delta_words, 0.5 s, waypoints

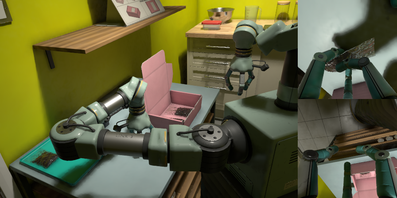R 346 470 898, -1 100 0, -95 -1 -31, 47, tips 0 -32 146, 27 16 146, -27 16 146. L -82 592 722, -2 100 -4, -91 0 40, 38, tips 0 -18 118, 15 -6 145, -42 -20 147. Base. Camera 1413, -4 48 88, 100 8 0

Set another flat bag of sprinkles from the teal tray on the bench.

R right 0 close 1t500499500i500500500m500500500 L right 11 down 3 near 1 tipnear 1 ccw 3 close 17t500506503i493497498m506500500 B500500500
